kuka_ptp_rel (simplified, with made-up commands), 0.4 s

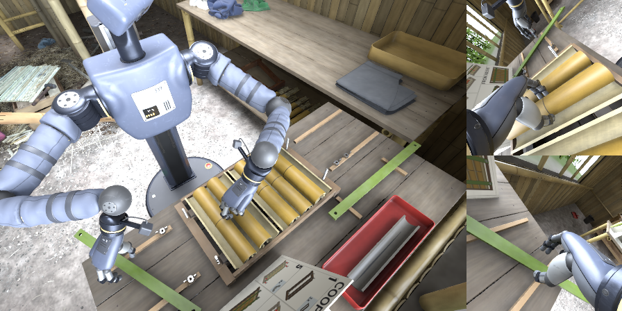R joints 78 56 -81 118 50 -111 116, 496 -305 847, 0 0 -100, 49 -87 0, 47, tips 15 16 124, 23 78 125, 6 78 125, -10 40 66, -22 39 60. L joints 61 30 -54 94 83 -78 -34, 529 52 842, 4 1 -100, -7 100 0, 42, tips 16 -18 125, 24 -75 125, 6 -75 125, -10 -42 56, -22 -42 51. Torso joints 575. Base. Camera 840 -104 1552, -55 29 -79, 54 84 -7

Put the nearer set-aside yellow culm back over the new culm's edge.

L: GRIP(45.6)
L: SET_thumb({thumb_x -1.5, thumb_y 20.1, thumb_z 3.1})
L: SET_index({index_x 0.5, index_y -11.4, index_z 1.2})
L: SET_middle({middle_x -0.2, middle_y -10.7, middle_z 2.4})
